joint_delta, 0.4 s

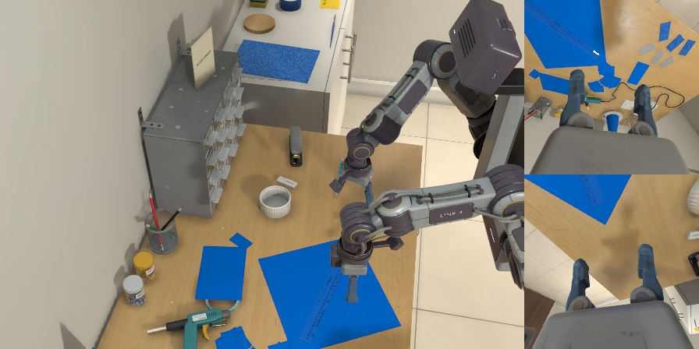R joints 144 5 36 105 35 -42 119, 384 -111 162, 0 -2 -100, 90 -43 1, 72. L joints 159 2 -7 86 -1 -73 -6, 426 268 306, 0 0 -100, 0 100 0, 72. Torso joints 380. Base. Camera 554 1058 1400, 4 -71 -71, -100 -4 -2

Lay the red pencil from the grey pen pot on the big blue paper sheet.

R539518484500511458469500 L500499500500500500500500 B500500500
